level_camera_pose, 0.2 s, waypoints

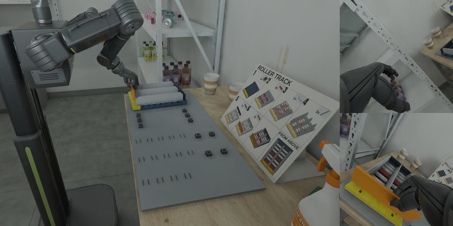R -193 439 1118, 3 100 6, 97 -4 24, 0, tips 12 34 104, 20 45 106, 6 46 105, -9 36 47, -18 35 43. L -310 262 1510, 29 95 8, -92 30 -26, 63, tips 12 -1 104, 20 -77 105, 5 -77 106, -8 -34 56, -18 -33 50. Base. Camera 541, 0 46 89, 100 0 0
R452610529503600506597496524000t500500500i500500500m500500500r500500500l500500500 L422565627529595508408530474063t500500500i500500500m500500500r500500500l500500500 B500500500

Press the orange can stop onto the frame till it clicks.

R452611530503600506597496524000t506537476i495478488m498483490r500499499l501499501 L423565627529595508408530474063t500501500i500499500r500500499
